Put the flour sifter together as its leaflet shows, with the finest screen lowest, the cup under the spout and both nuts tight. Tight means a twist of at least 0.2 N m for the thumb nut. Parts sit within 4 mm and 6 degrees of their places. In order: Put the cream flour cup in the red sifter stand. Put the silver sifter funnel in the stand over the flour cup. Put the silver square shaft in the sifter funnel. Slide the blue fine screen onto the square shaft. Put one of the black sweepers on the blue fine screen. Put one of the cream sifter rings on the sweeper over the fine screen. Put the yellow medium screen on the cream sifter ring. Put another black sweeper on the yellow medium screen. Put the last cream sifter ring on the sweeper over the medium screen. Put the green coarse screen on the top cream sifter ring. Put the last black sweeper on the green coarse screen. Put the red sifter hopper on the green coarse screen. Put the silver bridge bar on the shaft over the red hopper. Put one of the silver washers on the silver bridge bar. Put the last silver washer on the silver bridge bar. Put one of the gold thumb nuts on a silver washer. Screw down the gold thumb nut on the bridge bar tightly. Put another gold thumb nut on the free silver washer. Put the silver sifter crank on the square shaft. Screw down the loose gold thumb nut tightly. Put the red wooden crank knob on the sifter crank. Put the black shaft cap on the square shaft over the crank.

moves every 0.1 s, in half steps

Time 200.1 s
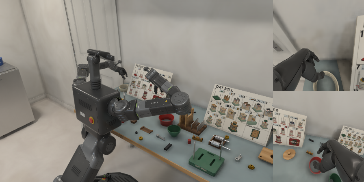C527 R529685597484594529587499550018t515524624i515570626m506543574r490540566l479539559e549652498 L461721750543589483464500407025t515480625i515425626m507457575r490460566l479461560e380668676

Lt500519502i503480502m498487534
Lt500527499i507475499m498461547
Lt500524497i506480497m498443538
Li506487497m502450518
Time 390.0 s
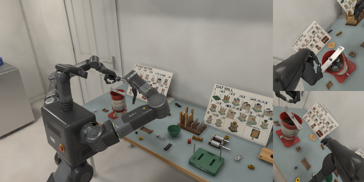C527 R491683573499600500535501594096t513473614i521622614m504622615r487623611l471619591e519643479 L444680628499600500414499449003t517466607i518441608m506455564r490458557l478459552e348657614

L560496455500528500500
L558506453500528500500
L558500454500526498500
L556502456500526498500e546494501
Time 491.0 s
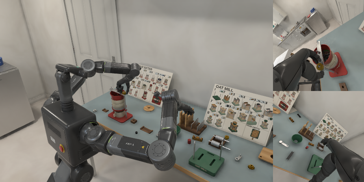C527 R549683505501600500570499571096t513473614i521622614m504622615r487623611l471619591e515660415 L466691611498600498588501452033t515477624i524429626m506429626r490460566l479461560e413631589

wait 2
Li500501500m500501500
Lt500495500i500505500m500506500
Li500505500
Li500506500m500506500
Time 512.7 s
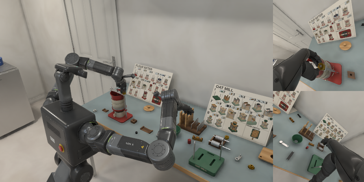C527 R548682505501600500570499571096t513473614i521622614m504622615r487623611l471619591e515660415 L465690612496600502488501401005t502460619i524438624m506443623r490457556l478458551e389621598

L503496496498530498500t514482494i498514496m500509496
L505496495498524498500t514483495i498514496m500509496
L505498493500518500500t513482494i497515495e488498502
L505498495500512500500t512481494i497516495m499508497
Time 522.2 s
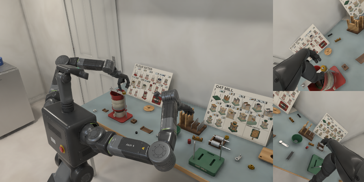C527 R549683505501600500570499571096t513473614i521622614m504622615r487623611l471619591e516661415 L467681609498600502423500436038t515480624i524427626m507427625r490460566l478461560e370627604

L502482490498534500500e487508506
L502482488498534500500
L502482488498532500500
L502486490498528500500
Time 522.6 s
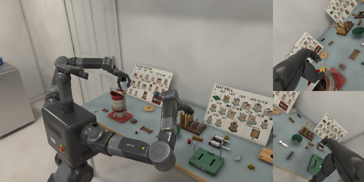C527 R549683505501600500570499571096t513473614i521622614m504622615r487623611l471619591e516661415 L468677607498600501410499456038t515480624i524427626m507427625r490460566l478461560e368629606

L501488492498524500500
L501490494498518500500
L499492496498512500500
hold
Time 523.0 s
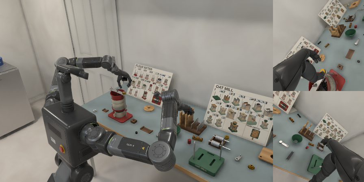C527 R549683505501600500570499571096t513473614i521622614m504622615r487623611l471619591e516661415 L468676606498600500406499467038t515480624i524427626m507427625r490460566l478461560e367631607

L496498499500502500500
hold
hold
hold
L498498500 B505496495
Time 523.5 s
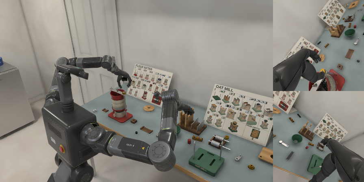C527 R549683505501600500570499571096t513473614i521622614m504622615r487623611l471619591e516661415 L468676606498600500406499467038t515480624i524427626m507427625r490460566l478461560e367631607

B513490487
B522483479
B530477471
B537470463
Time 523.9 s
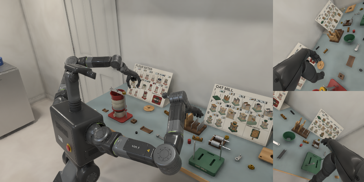C527 R562682496502600500575499566096t513473614i521622614m504622615r487623611l471619591e522661410 L489676602499600500403499474038t515480624i524427626m507427625r490460566l478461560e385631610

B543465457
B548461453
B550460450
B550459449
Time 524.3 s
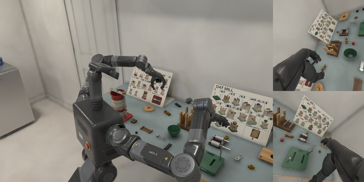C527 R589683474501600500584499554096t513473614i521622614m504622615r487623611l471619591e535661396 L532676590498600501401498488038t515480624i524427626m507427625r490460566l478461560e428631613

B550458448
B548461451
B545464455
B540468460
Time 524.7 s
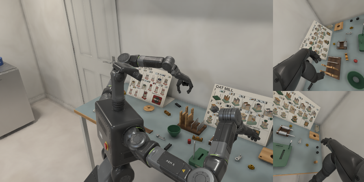C527 R611683449501600500591499541096t513473614i521622614m504622615r487623611l471619591e547661379 L572676572498600501400498503038t515480624i524427626m507427625r490460566l478461560e473631610

B533473467
B526479474
B517487483
B509494491
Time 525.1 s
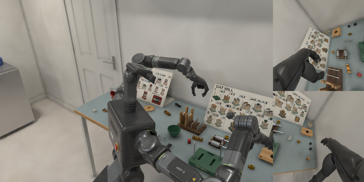C527 R620683436501600500594499535096t513473614i521622614m504622615r487623611l471619591e552661369 L590676561498600501400498510038t515480624i524427626m507427625r490460566l478461560e497631605

hold
hold
hold
hold
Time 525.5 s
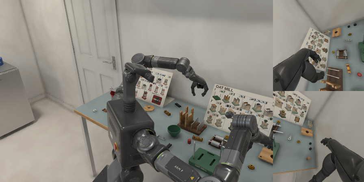C527 R619682436502600500594499535096t513473614i521622614m504622615r487623611l471619591e552661369 L589676562499600501400499510038t515480624i524427626m507427625r490460566l478461560e498631605

hold
hold
hold
hold
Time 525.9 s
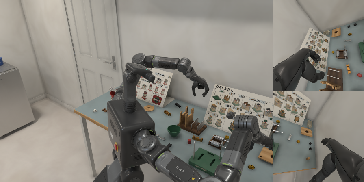C527 R620683436501600500594499535096t513473614i521622614m504622615r487623611l471619591e552661369 L590676561499600501400498510038t515480624i524427626m507427625r490460566l478461560e499631605

L505502497500502500500
L518508491500504500500
L533516483500506500500
L544522479500508500500
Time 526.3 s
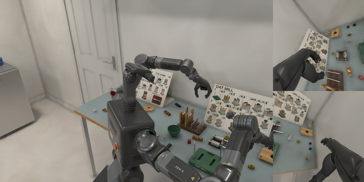C527 R620683436501600500594499535096t513473614i521622614m504622615r487623611l471619591e552661369 L595678559498600501401498513038t515480624i524427626m507427625r490460566l478461560e503632603

L555528474500510498500
L559530473498510498500
L561532471498510498500
L563532472500512500500e559520461
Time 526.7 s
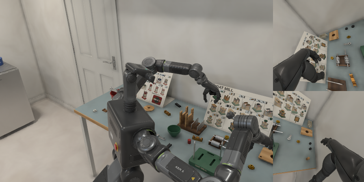C527 R620683436501600500594499535096t513473614i521622614m504622615r487623611l471619591e552661369 L608685553498600501402498520038t515480624i524427626m507427625r490460566l478461560e514636597

L561532471500512498500
L559536471500510498500
L548548477498508498500
L539558484498508498500
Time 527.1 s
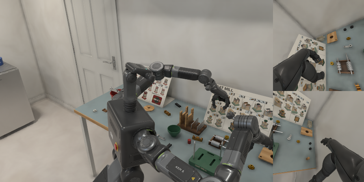C527 R620683436501600500594499535096t513473614i521622614m504622615r487623611l471619591e552661368 L620694548499600501404499528038t515480624i524427626m507427625r490460566l478461560e526642590

L534566489500506498500
L532570489500504498500e532540475
L530572489500504500500
L528570490500506500500
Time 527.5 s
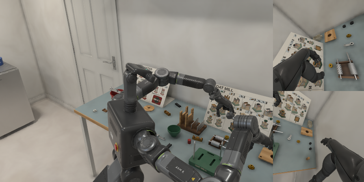C527 R620683436501600500594499535096t513473614i521622614m504622615r487623611l471619591e552662369 L627710545498600501405498531038t515480624i524427626m507427625r490460566l478461560e533651585

L530566489500506498500
L528570490500506498500
L524572492e523546469
L517572495
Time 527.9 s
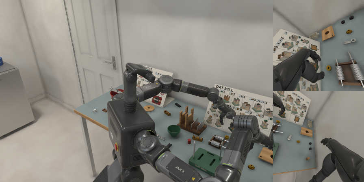C527 R620683436501600500594499535096t513473614i521622614m504622615r487623611l471619591e552662369 L633725543499600501406498535038t515480624i524427626m507427625r490460566l478461560e538662579

L509572495500502498500
L505572497
L502560500
L500548500
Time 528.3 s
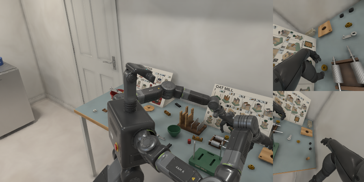C527 R620683436501600500594499535096t513473614i521622614m504622615r487623611l471619591e552661369 L635739543499600501406499535038t515480624i524427626m507427625r490460566l478461560e540671576

L498532500
L498520500
hold
hold
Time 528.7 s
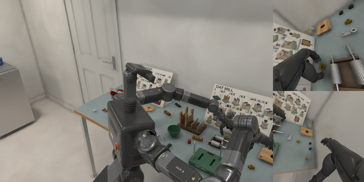C527 R620683436501600500594499535096t513473614i521622614m504622615r487623611l471619591e552661369 L635743542499600501407499535038t515480624i524427626m507427625r490460566l478461560e541675575

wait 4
L498496502
hold
hold
hold
L498500502
L498502502
L498506502
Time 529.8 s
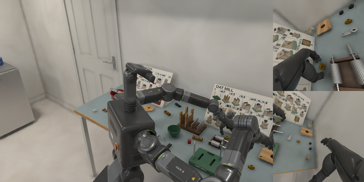C527 R620683436501600500594499535096t513473614i521622614m504622615r487623611l471619591e552661369 L635743543499600501406499535038t515480624i524427626m507427625r490460566l478461560e541675575

L498506502
L498510500
L498510500
L498510502
